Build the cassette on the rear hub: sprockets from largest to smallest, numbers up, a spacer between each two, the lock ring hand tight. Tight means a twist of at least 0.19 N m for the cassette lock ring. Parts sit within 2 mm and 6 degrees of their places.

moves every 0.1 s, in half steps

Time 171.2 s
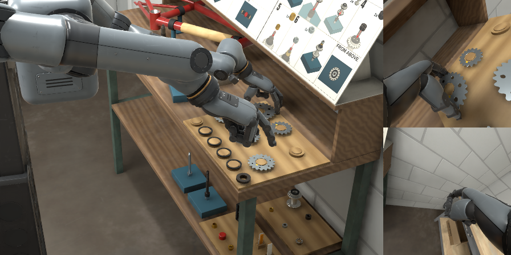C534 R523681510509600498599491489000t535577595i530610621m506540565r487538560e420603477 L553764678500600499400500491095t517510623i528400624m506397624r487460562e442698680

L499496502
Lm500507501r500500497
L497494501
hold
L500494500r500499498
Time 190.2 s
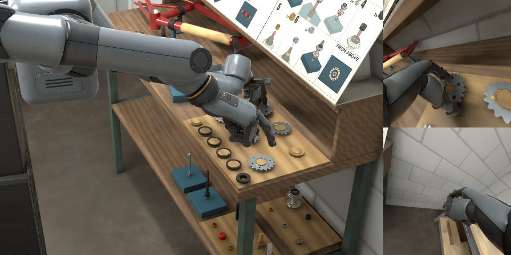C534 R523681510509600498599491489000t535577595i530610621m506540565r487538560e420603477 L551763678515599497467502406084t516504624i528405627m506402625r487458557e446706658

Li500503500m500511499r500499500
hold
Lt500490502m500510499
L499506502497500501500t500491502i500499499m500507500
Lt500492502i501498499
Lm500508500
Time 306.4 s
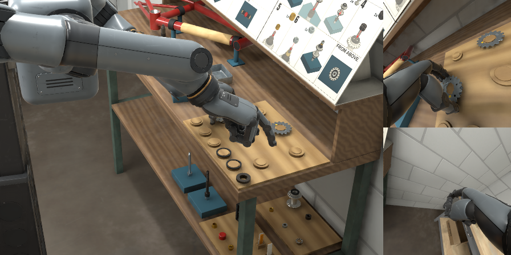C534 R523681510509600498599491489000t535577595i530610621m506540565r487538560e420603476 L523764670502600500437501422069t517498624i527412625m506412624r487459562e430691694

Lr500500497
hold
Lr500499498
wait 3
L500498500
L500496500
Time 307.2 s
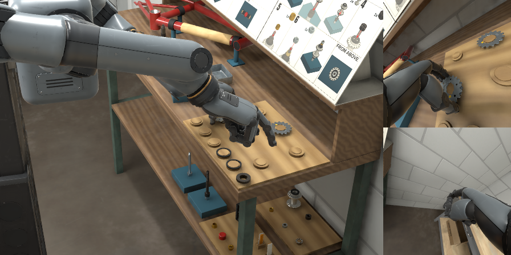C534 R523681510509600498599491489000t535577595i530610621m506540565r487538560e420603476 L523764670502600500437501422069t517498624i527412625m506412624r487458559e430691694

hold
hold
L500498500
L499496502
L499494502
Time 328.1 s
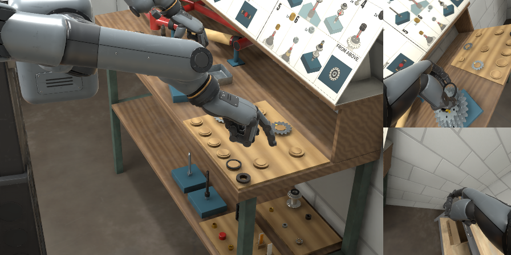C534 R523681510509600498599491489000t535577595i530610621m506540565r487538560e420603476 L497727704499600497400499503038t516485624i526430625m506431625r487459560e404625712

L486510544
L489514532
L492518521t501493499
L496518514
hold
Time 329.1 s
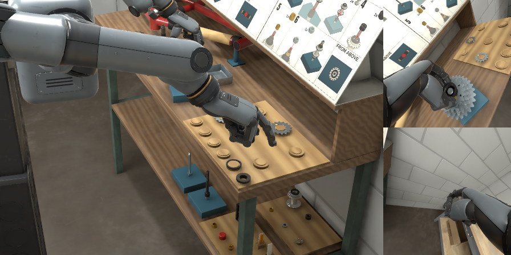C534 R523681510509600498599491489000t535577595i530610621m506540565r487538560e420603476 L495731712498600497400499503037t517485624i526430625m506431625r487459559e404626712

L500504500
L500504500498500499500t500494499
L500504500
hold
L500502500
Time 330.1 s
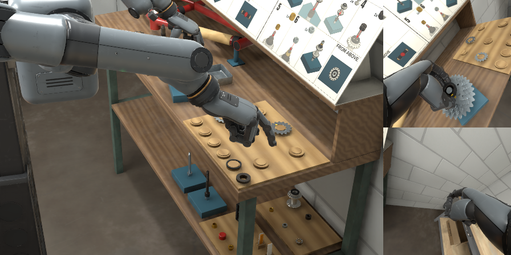C534 R523681510509600498599491489000t535577595i530610621m506540565r487538560e420603476 L495732712499600496400499502038t516485623i526430625m506431625r487459560e404627712

hold
L502502501
hold
hold
L499502502t501492500m500502500
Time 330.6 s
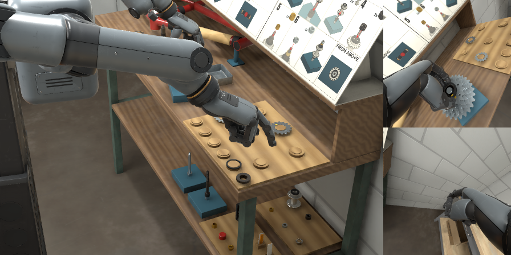C534 R523681510509600498599491489000t535577595i530610621m506540565r487538560e420603476 L495732713499600496400499503038t516485623i526430624m506432624r487459560e404628713

hold
Lr500500499
Lt500492499i500504500
Lt500491499
Lt500493499i500503499
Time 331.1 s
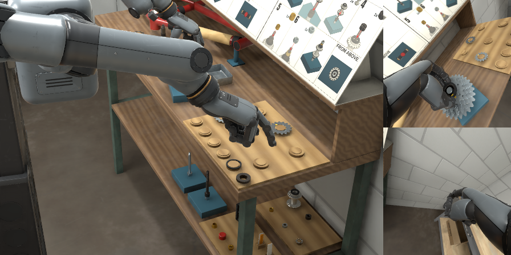C534 R523681510509600498599491489000t535577595i530610621m506540565r487538560e420603476 L495732713499600496400499503037t516484624i526430625m506431625r487459559e404627712

Lt500498500i500501500m500501500
Lt500501500i500499500m500499500
Lt500501500i500498500
Lt500502500i500498500m500497500
Lt500502500i500497500m500497500
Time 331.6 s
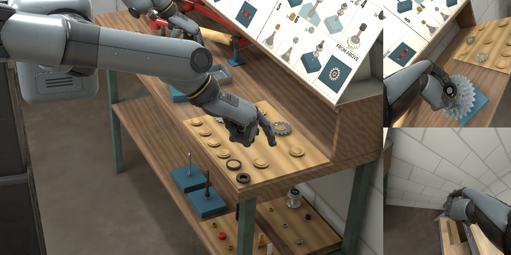C534 R523681510509600498599491489000t535577595i530610621m506540565r487538560e420603476 L495732713499600496400499503041t516487624i526429625m506430624r487459559e404627712

Lt500505500i501492500m500491500r500500502
Li501490500m500488500r500501504
Lt501504500i501490500m500488500r500501505
Lt501501500i500495500m500491500r500501504
Lt500503500i500497500m500491500r500500503
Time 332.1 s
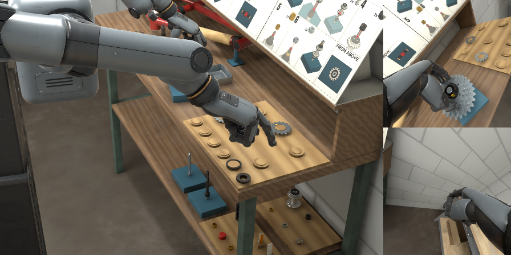C534 R523681510509600498599491489000t535577595i530610621m506540565r487538560e420603476 L495732713499600496400499503057t517491624i527418625m506418624r487460564e404628713

Lt500501500i500499500m500498500r500500502
L501496498t500503500i500496500m500499500
L499488497r500500501
L499480497t500501500
L501472498
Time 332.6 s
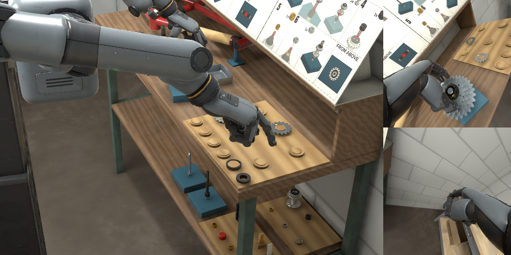C534 R523681510509600498599491489000t535577595i530610621m506540565r487538560e420603476 L495730712499600496400499503064t517494624i527413625m506413624r487460567e404625712

L503468499
L502480496
hold
hold
L499500502
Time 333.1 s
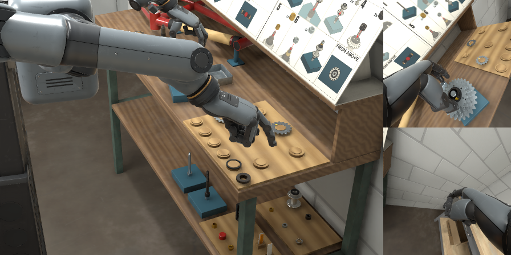C534 R523681510509600498599491489000t535577595i530610621m506540565r487538560e420603476 L495726712499600496400499503064t517494624i527413625m506413624r487460567e404622711

hold
hold
L507500486500498500500
L514500471i500499500m500499500
L522502457502496501500
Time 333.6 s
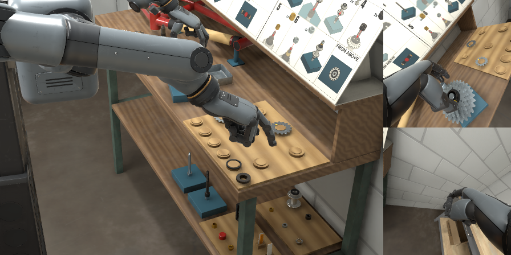C534 R523681510509600498599491489000t535577595i530610621m506540565r487538560e420603476 L496726709499600496400499502065t517494624i527413625m506413624r487460567e404623711

L532504447502494501500t500501500
L538508438500492500500
L543512432501492498500i500499500
L542516429501494498500e522570510
L542520429500496500500m500499501
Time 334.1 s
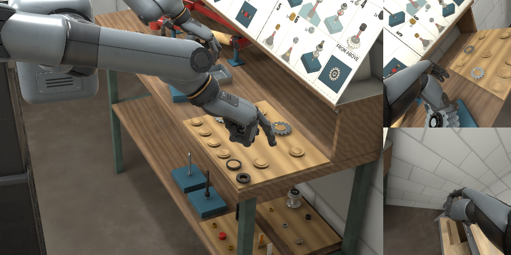C534 R523681510509600498599491489000t535577595i530610621m506540565r487538560e420603476 L505728694499600497400499495066t517495624i527412625m506412624r487460567e407638714

L545524433500496500500
L546528436500494500500t500501500m500499500
L549530439501494498500
L550534442501496498500i500499500
L553536445501496498500
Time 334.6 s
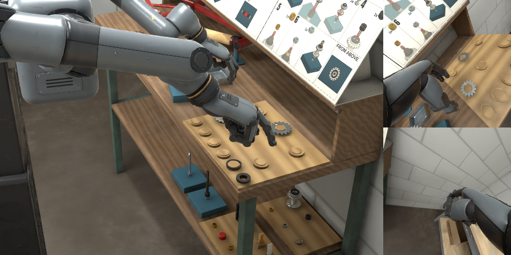C534 R523681510509600498599491489000t535577595i530610621m506540565r487538560e420603476 L519737674499600497400499490068t517495624i527411625m506411625r487460567e418661712

L555538449500496500500t500501500m500499500
L560536453500494500500
L564534458503494499500i500499500
L565534460503494499500e565546460
L566534463501494498500t500501500m500499500
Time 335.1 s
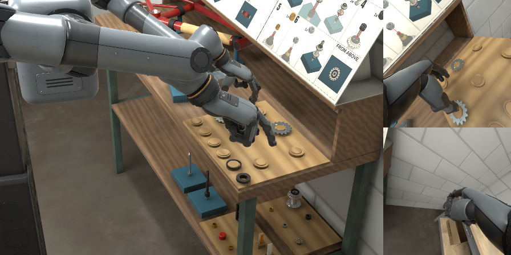C534 R523681510509600498599491489000t535577595i530610621m506540565r487538560e420603476 L536747662499600498401499485069t517496624i527410625m506410625r487460567e435679702

L568534468501494498500
L569532471501494498500i500499500
L570532478501494498500
L573532486501494498500
L568528492
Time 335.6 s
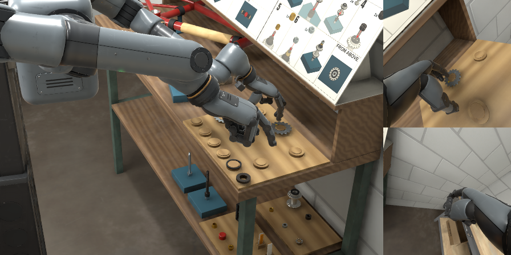C534 R523681510509600498599491489000t535577595i530610621m506540565r487538560e420603477 L555756654499600499402499480071t517497624i528409625m506409625r487460567e452687687

L558524499501496498500t500501500
L545516504
L531510504
L516506503
hold
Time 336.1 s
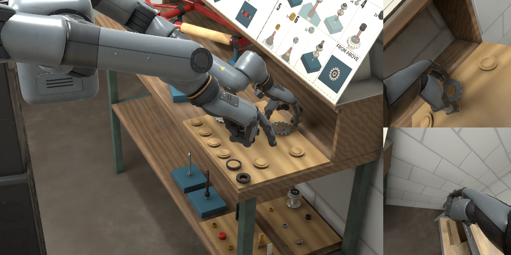C534 R523681510509600498599491489000t535577595i530610621m506540565r487538560e420603477 L566760654500600499402499478072t517497624i528409625m506409625r487460567e461687678

hold
hold
L499498502500498500500
L500500500
L500504500
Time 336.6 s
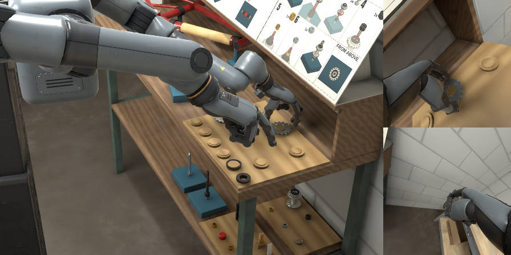C534 R523681510509600498599491489000t535577595i530610621m506540565r487538560e420603477 L566760654500600499403500477072t516497624i528409625m506409625r487460567e461687678

L500510500
L500512500
L500512500
L499510502
L499508502
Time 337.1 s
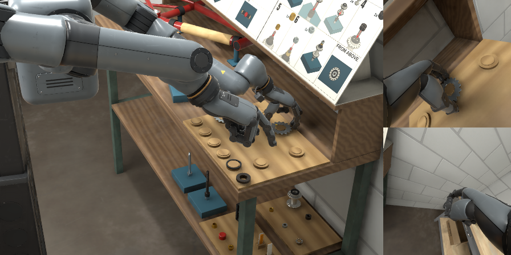C534 R523681510509600498599491489000t535577595i530610621m506540565r487538560e420603477 L566763654500600499403499477072t516497624i528409625m506409625r487460567e461688676

L500504500
L502502501
hold
Lm500499500
Lt500499500i500502500m500503500
Lt500497500i500504500m500505500
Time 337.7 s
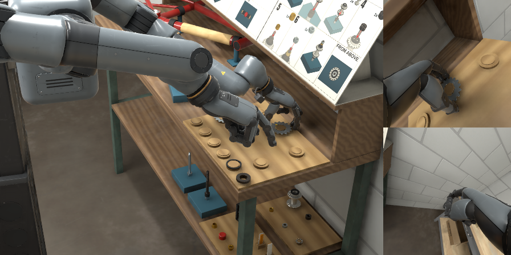C534 R523681510509600498599491489000t535577595i530610621m506540565r487538560e420603476 L566764654500600499403500477070t517497624i527410625m506411624r487460567e461688676

hold
Lt500497500i500504500m500505500
Lt500497500i500504500m500505500
Lt500497500i500504500m500505500
Lt500499500i500500499m500501500
Lt500495500i500501500m500501500r500500498
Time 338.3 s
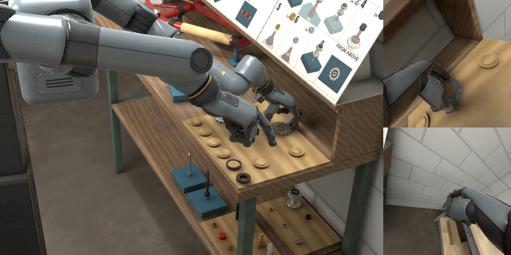C534 R523681510509600498599491489000t535577595i530610621m506540565r487538560e420603476 L566764654500600499403500477063t517495624i527415625m506416624r487460567e461688676

Lt500494500r500500497
Lt500493500i500503500m500503500
Li500504500r500500497
Lm500504500r500500497
Lr500500497
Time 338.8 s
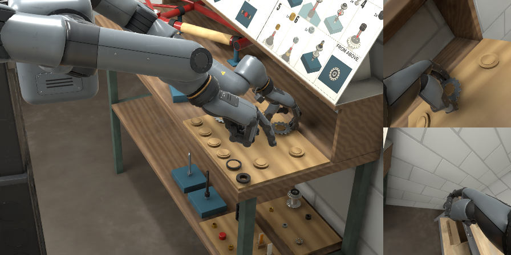C534 R523681510509600498599491489000t535577595i530610621m506540565r487538560e420603476 L566764654500600499403500477062t516494624i527415625m506416624r487460562e461688676

Lt501494500r500500497
hold
hold
L500500500r500499499
hold
L500498500
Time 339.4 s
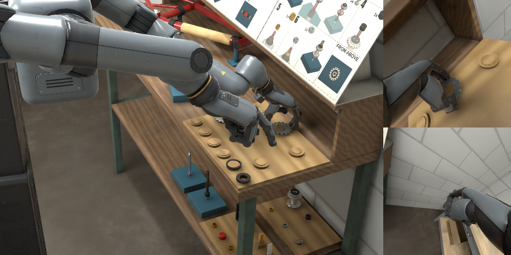C534 R523681510509600498599491489000t535577595i530610621m506540565r487538560e420603476 L566764654500600499403500477062t517494624i527415625m506416625r487459559e461688676

Le503494504
L501498498
L501496498
hold
L499496502
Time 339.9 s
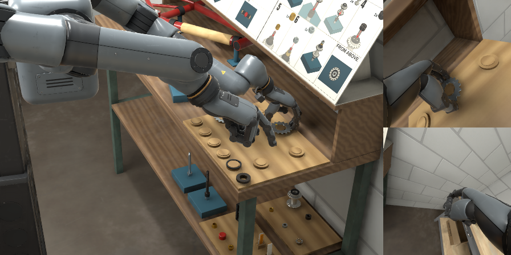C534 R523681510509600498599491489000t535577595i530610621m506540565r487538560e420603476 L566763654500600499403500477062t517494624i527415625m506416625r487459559e461688676

hold
hold
hold
L500494500
L499488502
L496484503
